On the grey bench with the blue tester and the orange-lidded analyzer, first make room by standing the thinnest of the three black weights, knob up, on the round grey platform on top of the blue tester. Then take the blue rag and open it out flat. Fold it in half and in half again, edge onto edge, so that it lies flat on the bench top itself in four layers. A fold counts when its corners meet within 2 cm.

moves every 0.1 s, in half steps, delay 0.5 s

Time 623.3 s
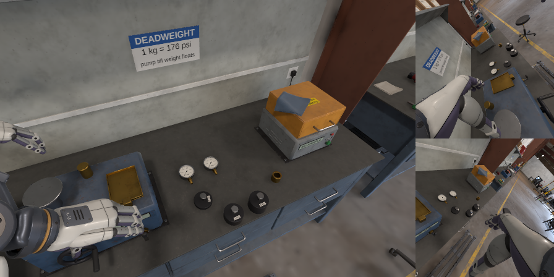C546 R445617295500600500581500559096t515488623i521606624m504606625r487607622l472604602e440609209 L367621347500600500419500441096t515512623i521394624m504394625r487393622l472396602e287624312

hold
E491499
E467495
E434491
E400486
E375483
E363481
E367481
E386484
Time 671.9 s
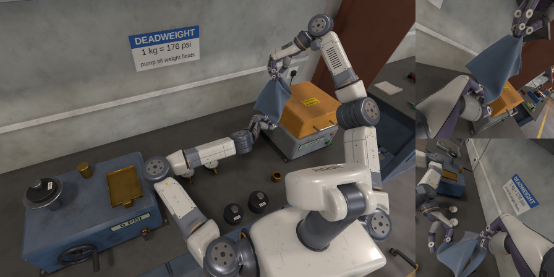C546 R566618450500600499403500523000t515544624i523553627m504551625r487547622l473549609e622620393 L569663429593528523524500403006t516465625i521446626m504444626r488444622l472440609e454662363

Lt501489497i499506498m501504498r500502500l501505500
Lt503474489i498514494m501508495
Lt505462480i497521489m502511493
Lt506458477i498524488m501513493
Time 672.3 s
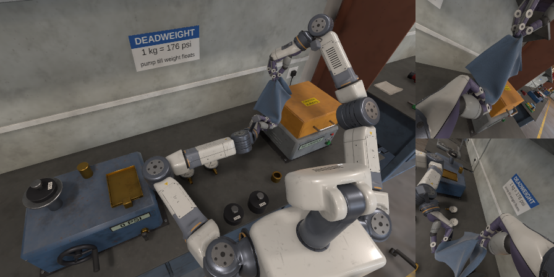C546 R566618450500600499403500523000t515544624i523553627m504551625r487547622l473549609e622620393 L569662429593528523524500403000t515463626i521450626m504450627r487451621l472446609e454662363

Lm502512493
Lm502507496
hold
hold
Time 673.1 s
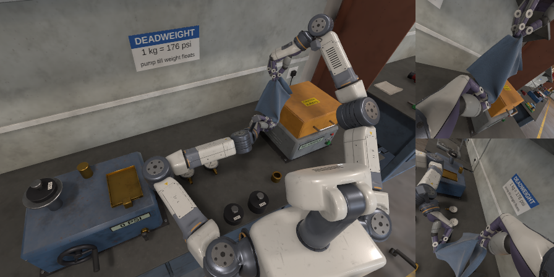C546 R566618450500600499403500523000t515544624i523553627m504551625r487547622l473549609e622620393 L569663429593528523524500403000t514456624i522448626m504458623r487453621l473451609e454662363

hold
hold
hold
L494490497501506508500
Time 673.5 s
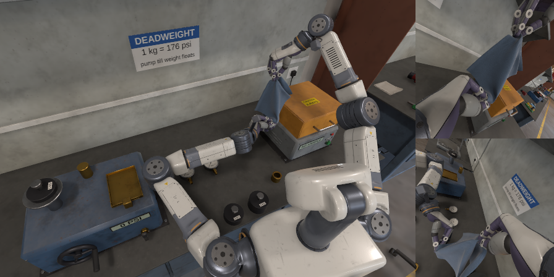C546 R566618450500600499403500523000t515544624i523553627m504551625r487547622l473549609e622620393 L569662429593528523524500403000t514456624i522448626m504458623r487453621l473451609e454662363

L489478496500510520500
L479462494502516535500
L473454491502520545500
L469444490501524549500
L471442491501524549500
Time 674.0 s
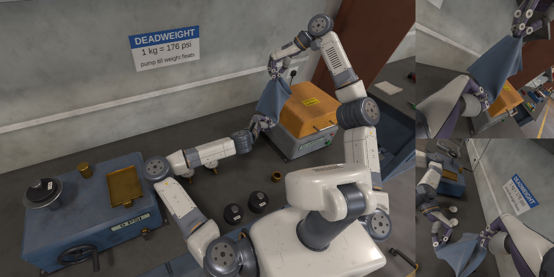C546 R566618450500600499403500523000t515544624i523553627m504551625r487547622l473549609e622620393 L569663429593528523524500403000t514456624i522448626m504458623r487453621l473451609e454661363

L473442491501524551500t506465479
L476448489501526551500
L476448487501526551500
L476452487503526551500
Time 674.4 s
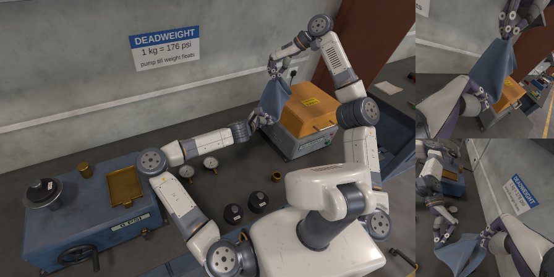C546 R566618450500600499403500523000t515544624i523553627m504551625r487547622l473549609e622620393 L564656427586550513512506401000t514455624i522448626m504458623r487453621l473451609e453636356

L476450487503526551500
L476452487501524549500e547456500
L480458488501520541500
L487470492502516531500
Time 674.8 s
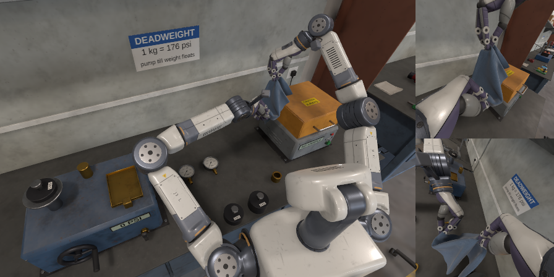C546 R566618450500600499403500523000t515544624i523553627m504551625r487547622l473549609e622620393 L558646425565576501493507401000t514455623i522448626m504458623r487453621l473451609e457624353

L492486497501510518500
hold
hold
hold
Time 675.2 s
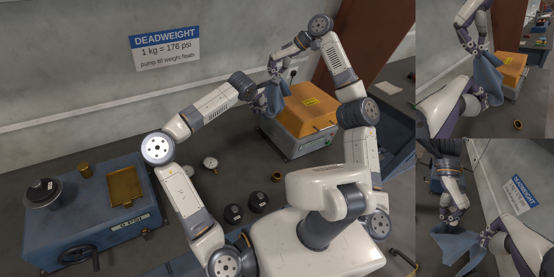C546 R566618450500600499403500523000t515544624i523553627m504551625r487547622l473549609e622620393 L552637422536593493474503403000t514454623i522448626m504457623r487453621l473451609e465616353

hold
hold
hold
hold
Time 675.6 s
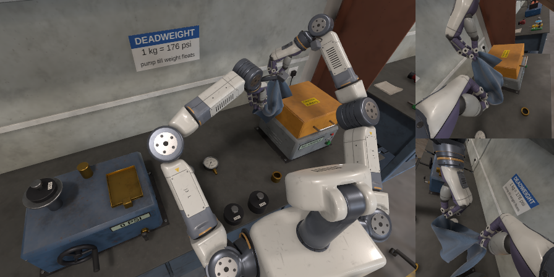C546 R566618450500600499403500523000t515544624i523553627m504551625r487547622l473549609e622620393 L550634422525597492469500405000t514454623i522448626m504457623r487453621l473451609e468615353

hold
hold
hold
Rt505537479
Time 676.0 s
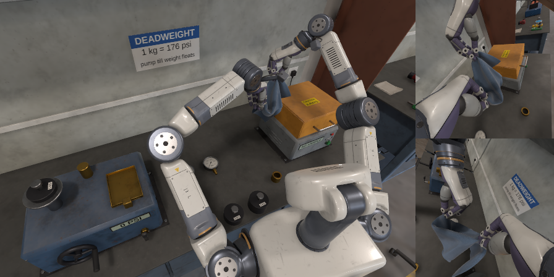C546 R566618450500600499403500523000t515544624i523553627m504551625r487547622l473549609e622620393 L550634421525597492469500405000t514454623i522448626m504457623r487453621l473451609e468615353

Rt503526486i497483492m500495496r499505500l498505501
Rt501502497i498501499m500509500r499517502l498512501
Rt500481501i499515500m500518501r500519500l499523500
Rt500476501i499518499m501516500r500519499l501517500
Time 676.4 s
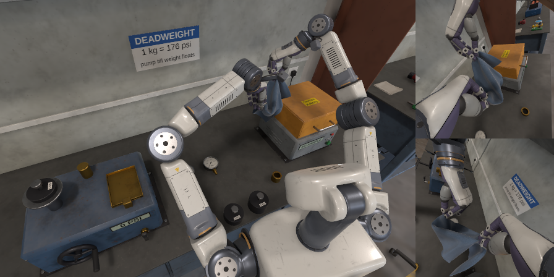C546 R566618450500600499403500523000t515544624i523553627m504551625r487547622l473549609e622620393 L550634422525597492469500405000t514454623i522448626m504457623r487453621l473451609e468615353

Rt501475501i499518498m500514500r501511499l501510499
Rt500489500i499508499m500506500l501506499
Rt500498500i500501500
Rr500501500
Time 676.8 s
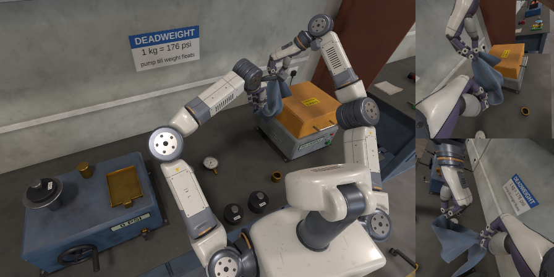C546 R566618450500600499403500523000t514544623i522555626m504555625r486557623l471556610e622620393 L550634422525597492469500405000t514454623i522448626m504457623r487453621l473451609e468615353

Rl500501500
Rt500501500
hold
R502500500 L500498500
